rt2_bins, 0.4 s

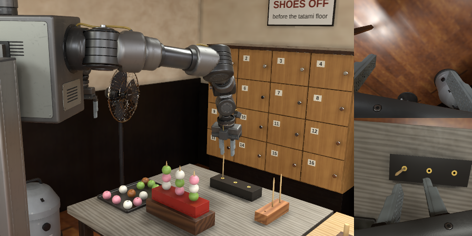R 579 -593 166, 21 -7 -98, -31 -95 0, 32. L 651 46 276, 0 0 -100, 0 100 0, 110. Camera -961 -617 658, 96 14 -23, 15 -99 1

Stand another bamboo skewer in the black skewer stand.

0 66 78 131 128 128 128 181 128 128 128 128 128 128 0
